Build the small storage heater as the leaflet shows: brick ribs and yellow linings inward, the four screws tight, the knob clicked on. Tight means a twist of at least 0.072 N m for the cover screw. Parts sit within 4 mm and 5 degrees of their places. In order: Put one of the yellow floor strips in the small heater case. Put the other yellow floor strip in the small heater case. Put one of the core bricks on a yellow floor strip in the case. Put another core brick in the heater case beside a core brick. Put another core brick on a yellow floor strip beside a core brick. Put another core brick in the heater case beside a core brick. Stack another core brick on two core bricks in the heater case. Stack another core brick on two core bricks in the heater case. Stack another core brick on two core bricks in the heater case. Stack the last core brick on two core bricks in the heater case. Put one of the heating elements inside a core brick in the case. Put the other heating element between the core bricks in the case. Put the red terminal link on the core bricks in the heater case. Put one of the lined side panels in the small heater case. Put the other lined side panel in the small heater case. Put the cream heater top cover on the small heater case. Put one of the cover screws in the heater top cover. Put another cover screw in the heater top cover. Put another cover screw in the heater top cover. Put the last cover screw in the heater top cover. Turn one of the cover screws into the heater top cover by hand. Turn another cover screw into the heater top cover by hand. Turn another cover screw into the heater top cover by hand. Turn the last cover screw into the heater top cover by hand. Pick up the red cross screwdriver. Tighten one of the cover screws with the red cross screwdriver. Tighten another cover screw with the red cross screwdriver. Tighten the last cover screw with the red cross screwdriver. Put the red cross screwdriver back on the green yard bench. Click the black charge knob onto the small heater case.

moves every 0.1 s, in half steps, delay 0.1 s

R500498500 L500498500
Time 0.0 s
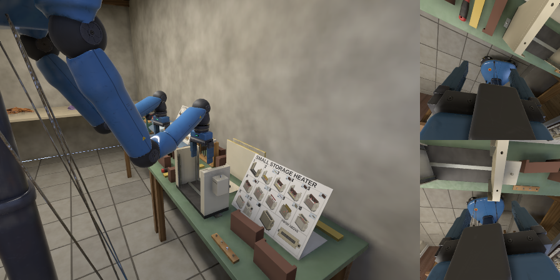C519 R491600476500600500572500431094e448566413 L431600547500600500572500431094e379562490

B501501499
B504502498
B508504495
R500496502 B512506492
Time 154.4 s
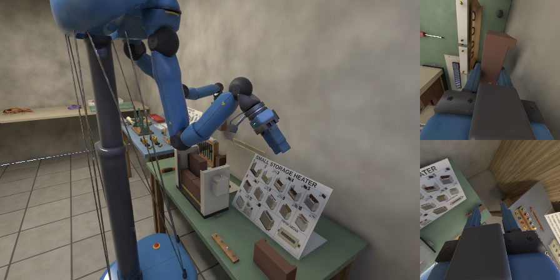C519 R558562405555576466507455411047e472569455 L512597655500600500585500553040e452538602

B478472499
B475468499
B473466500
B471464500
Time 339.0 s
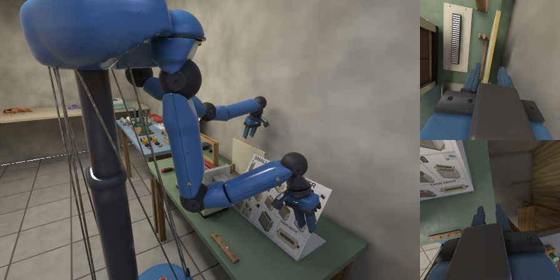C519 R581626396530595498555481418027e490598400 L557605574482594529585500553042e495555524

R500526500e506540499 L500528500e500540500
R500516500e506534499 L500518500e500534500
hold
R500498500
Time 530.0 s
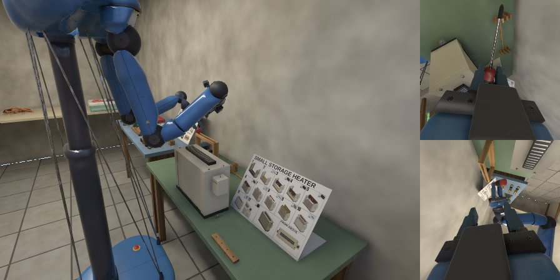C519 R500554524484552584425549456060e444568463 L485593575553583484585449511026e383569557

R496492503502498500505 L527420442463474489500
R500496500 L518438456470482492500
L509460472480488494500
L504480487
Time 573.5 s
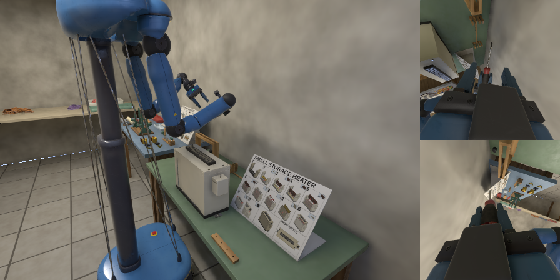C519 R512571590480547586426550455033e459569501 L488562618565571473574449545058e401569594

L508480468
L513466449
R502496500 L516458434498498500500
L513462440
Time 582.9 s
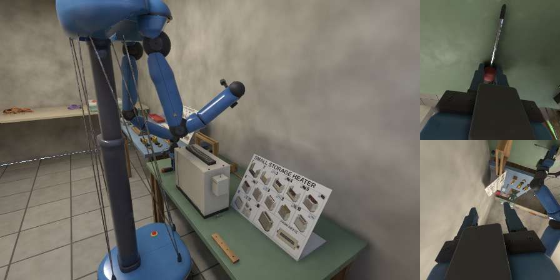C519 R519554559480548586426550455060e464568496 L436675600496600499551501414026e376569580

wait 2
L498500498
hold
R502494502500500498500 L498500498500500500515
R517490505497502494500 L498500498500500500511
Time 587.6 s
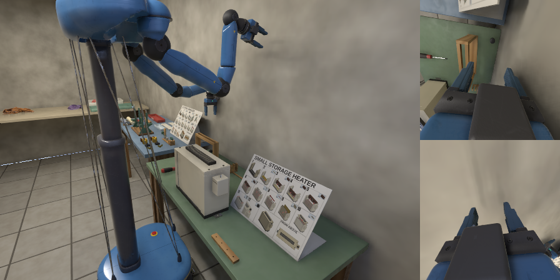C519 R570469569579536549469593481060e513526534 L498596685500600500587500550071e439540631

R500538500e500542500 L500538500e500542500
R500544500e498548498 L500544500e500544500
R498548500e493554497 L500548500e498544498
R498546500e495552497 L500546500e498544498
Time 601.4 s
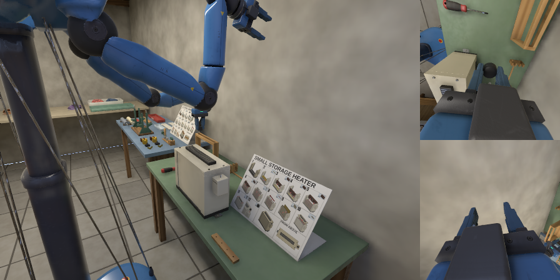C519 R552468478579536549469593481060e495525442 L483597589500600500587499550031e422540538

L560496411
L557496405500498500500
L553496404
L549496403
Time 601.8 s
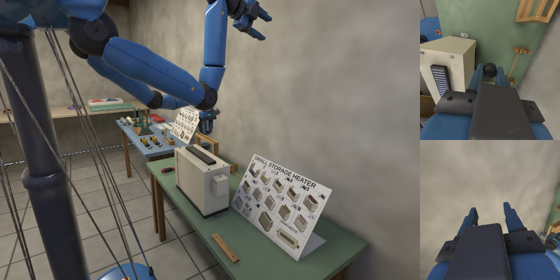C519 R553468478579536549469593481060e495525442 L497598570500600501586500551031e428541529

L542498402
L540498401
L538498401
L533496398500498500500
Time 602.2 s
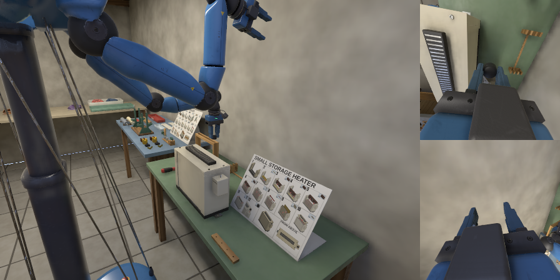C519 R552468478579536549469593481060e495525442 L506598548500600501586500551031e432542518

L529496395
L522498394
L516498393
L512500394
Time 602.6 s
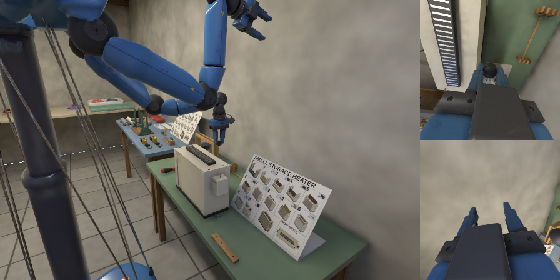C519 R553468478579536549469593481060e495525442 L512599524500600501586500551031e434544508

L510502394498498498500
L506506393
L502510392
L498514394
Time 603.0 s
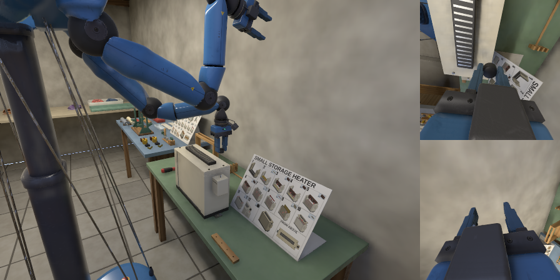C519 R552468478579536549469593481060e495525442 L514601500501600500585499552031e434546497

L494516395
L491516400
L489512421500498500500
L490508447
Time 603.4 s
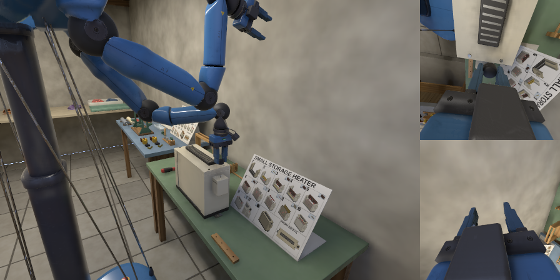C519 R553468478579536549469593481060e495525442 L512605478501600500585499552031e432547487

L495502474
hold
hold
hold
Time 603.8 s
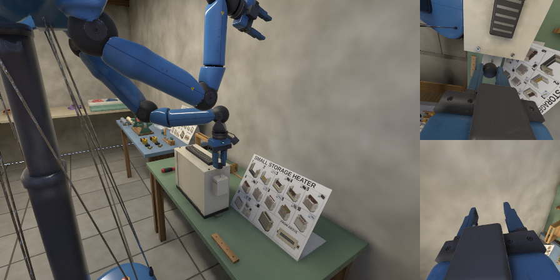C519 R552468478579536549469593481060e495525442 L511606473501600500585499553031e432547484

L498496500
hold
hold
hold
hold
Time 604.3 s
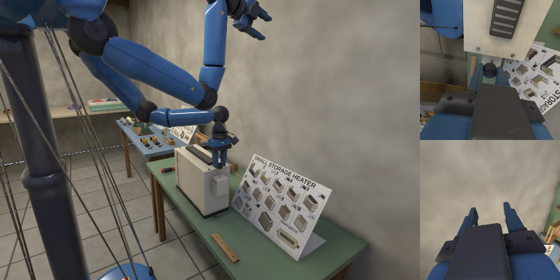C519 R552468478579536549469593481060e495525442 L511606473501600500585499553031e431547484

L504508501
L506522501
L509530502
L509530502500500500500
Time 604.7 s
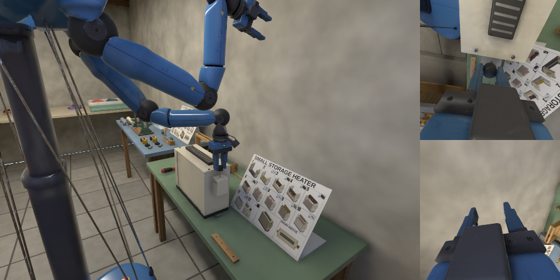C519 R552468478579536549469593481060e495525442 L512611473500600500585500553031e432546484

L504520501
L500512500
L500506500
L500504498
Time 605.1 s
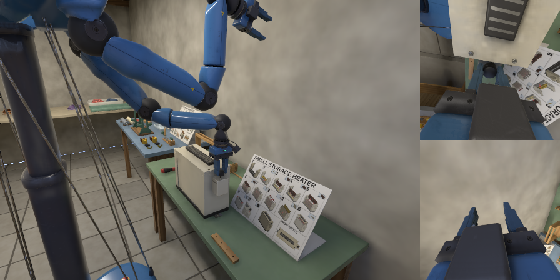C519 R553468478579536549469593481060e495525442 L513616473500600500585500553031e434544484

L500500498
hold
L500496500
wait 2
L500500500
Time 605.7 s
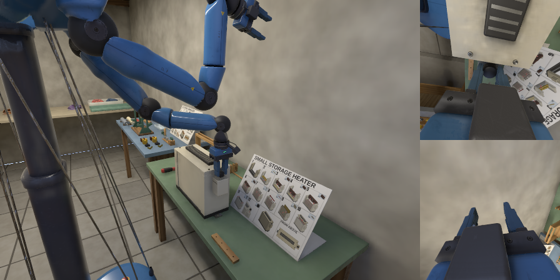C519 R553468478579536549469593481060e495525442 L513617473500600500585500553031e435544484

L500508500
L500510500
L500508500
L500506500
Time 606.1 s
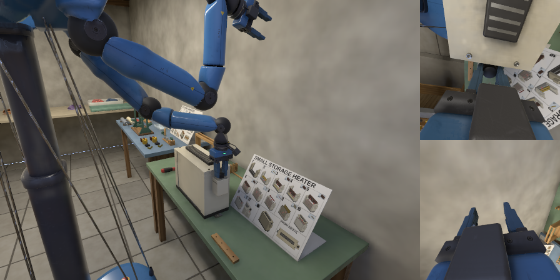C519 R552467478579536549469593481060e495525442 L513619473500600500585500553031e435543484

hold
hold
hold
L500498500
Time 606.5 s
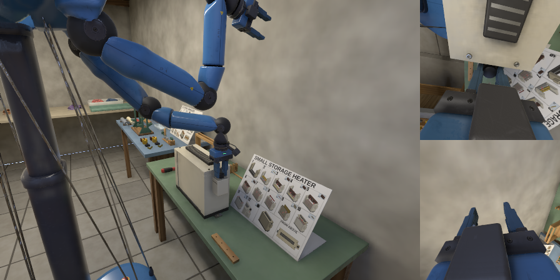C519 R552467478579536549469593481060e495525442 L513619473500600500585500553031e436543484

L500492500
hold
hold
hold
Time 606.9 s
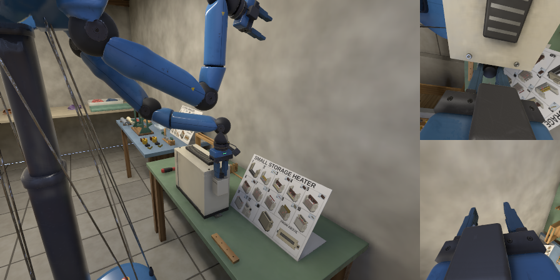C519 R553468478579536549469593481060e495525442 L513619473500600500585500553031e435544484

hold
hold
hold
L500494500
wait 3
L500494500500500500517
hold
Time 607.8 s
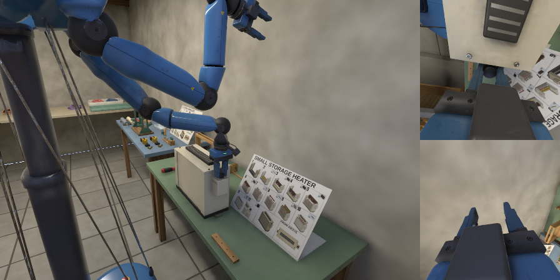C519 R552468478579536549469593481060e495525442 L513619473500600500585500553031e435544484

hold
hold
L498494500
L498480500
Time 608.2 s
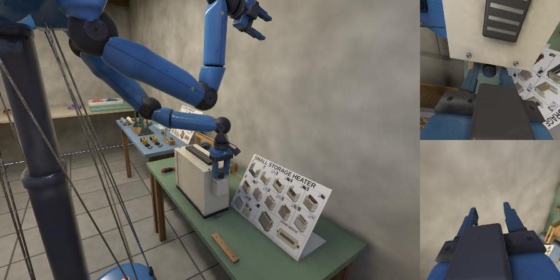C519 R552468478579536549469593481060e495525442 L513618473500600500585500553048e435544484

L496462499
L484444501
L464432505
L440434507
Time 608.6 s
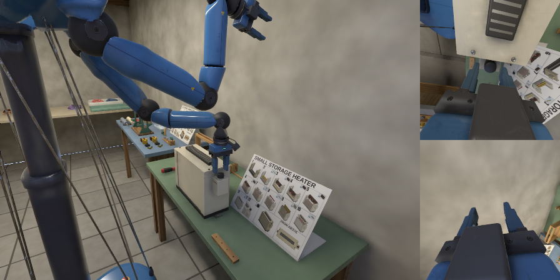C519 R553468478579536549469593481060e495525442 L512613473500600500585500553048e432546484

L426444508
L436460508
L458472506
L480486502
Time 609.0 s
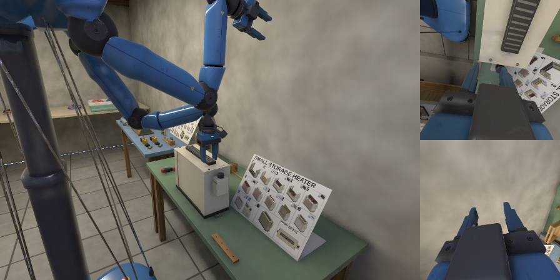C519 R552468478579536549469593481060e495525442 L498600475501600500585499553048e420556486

L494494499
hold
L500496500
hold
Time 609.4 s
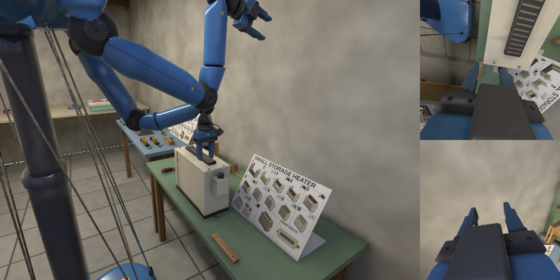C519 R553468478579536549469593481060e495525442 L496598476500600500585500553048e418557486

hold
hold
hold
hold
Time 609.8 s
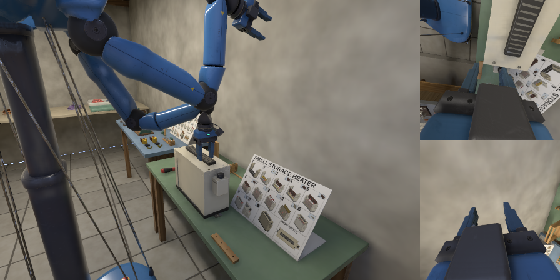C519 R552468478579536549469593481060e495525442 L496598476500600500585500553048e418557486

hold
hold
hold
hold
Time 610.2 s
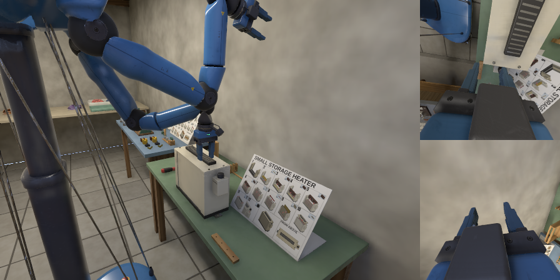C519 R553468478579536549469593481060e495525442 L496598476500600500585500553048e418557486

hold
hold
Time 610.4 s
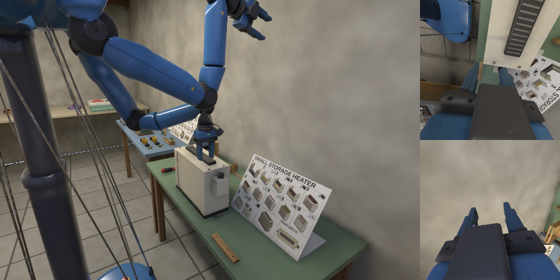C519 R552468478579536549469593481060e495525442 L496598476500600500585500553048e418557486

L500496500
done
